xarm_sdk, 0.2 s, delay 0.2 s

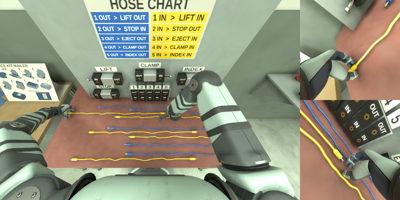R 507 -141 834, 1 -8 -100, 100 0 1, 18, tips 13 24 104, 20 55 105, 5 54 105, -8 33 56. L 518 593 833, 3 8 -100, -100 0 -3, 21, tips 12 -22 104, 19 -56 106, 5 -56 105, -8 -34 55. Base. Head 0 54. Camera 125 0 1546, 58 0 -81, 0 -100 0
right.set_servo_cartesian([507.5, -140.7, 834.2, 179.5, 4.6, 89.9])
right.set_gripper_position(186)
right.move_thumb(12.7, 24.3, 104.2)
right.move_index(19.8, 54.9, 105.4)
right.move_middle(5.1, 54.3, 105.3)
right.move_ring(-7.9, 33.5, 55.9)
left.set_servo_cartesian([517.9, 593.0, 832.6, -178.2, 4.7, -89.6])
left.set_gripper_position(227)
left.move_thumb(12.1, -21.9, 104.0)
left.move_index(19.5, -55.9, 105.6)
left.move_middle(5.2, -56.0, 105.3)
left.move_ring(-8.4, -33.5, 55.5)
base.move(0.0, 0.0, 0.0)
head.move(0.1, 54.3)

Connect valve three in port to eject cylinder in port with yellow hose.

right.set_servo_cartesian([508.8, -139.7, 828.9, 179.5, 4.7, 89.9])
right.set_gripper_position(197)
right.move_thumb(12.6, 24.2, 104.2)
right.move_index(19.7, 55.5, 105.7)
right.move_middle(5.1, 54.5, 105.4)
right.move_ring(-7.9, 33.5, 56.1)
left.set_servo_cartesian([516.7, 593.3, 826.6, -178.5, 4.6, -89.7])
left.set_gripper_position(215)
left.move_thumb(12.6, -22.5, 104.2)
left.move_index(20.5, -56.0, 105.6)
left.move_middle(5.2, -56.1, 105.4)
left.move_ring(-8.4, -33.5, 55.4)
base.move(-0.2, 0.1, 0.0)
